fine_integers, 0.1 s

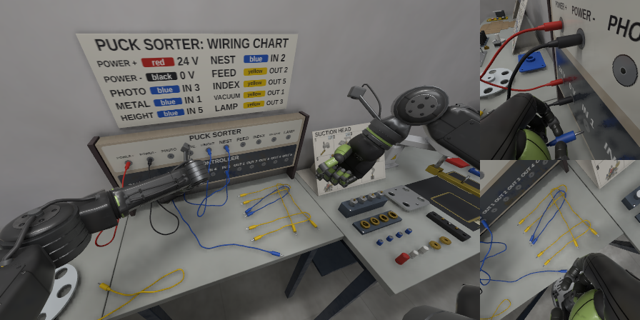R 351 -298 330, -4 87 -49, 37 -44 -82, 14, tips 17 27 106, 17 67 108, 7 43 74, -10 40 66, -21 40 59. L 615 89 134, 53 0 -85, 0 -100 0, 1, tips 17 -35 106, 19 -56 109, 7 -45 62, -10 -43 56, -22 -42 51. Base. Head -17 36. Camera 107 -28 608, 77 -24 -59, -29 -96 0
35107,-29762,32961,-20439,-4182,-1897,1364,1711,2651,10630,1731,6713,10788,660,4316,7373,-993,3995,6570,-2115,3952,5900,61461,8873,13414,-30181,10,-8707,65,1726,-3476,10641,1878,-5558,10900,682,-4524,6235,-1048,-4311,5562,-2204,-4178,5071,0,0,0,-2972,6267

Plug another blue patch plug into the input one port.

35110,-29813,32938,-20443,-4179,-1895,1381,1707,2580,10587,1730,6725,10794,661,4355,7308,-1000,4039,6550,-2088,3955,5907,61731,9492,12780,-30158,-16,-8680,0,1827,-4430,10187,2064,-4509,10247,683,-4526,6228,-1022,-4252,5569,-2161,-4177,5062,9,-19,-3,-2966,6267
